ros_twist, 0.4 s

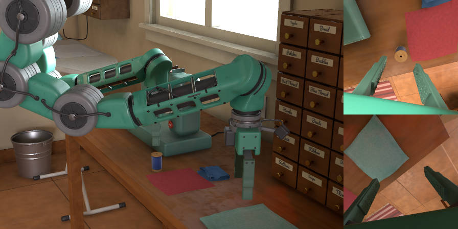R 456 -307 170, 0 0 -100, 0 -100 0, 104. L 261 173 99, 0 0 -100, -6 -100 0, 60. Base. Camera 266 -1377 659, 3 96 -29, 100 -3 0

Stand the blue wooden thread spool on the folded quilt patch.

right_twist: {linear: {x: 0.000, y: 0.000, z: 0.000}, angular: {x: 0.00, y: 0.00, z: 0.00}}
right_gripper: {position: 0.104}
left_twist: {linear: {x: 0.000, y: -0.003, z: -0.062}, angular: {x: 0.00, y: 0.00, z: 0.00}}
left_gripper: {position: 0.060}
cmd_vel: {linear: {x: 0.000, y: 0.000}, angular: {z: 0.000}}
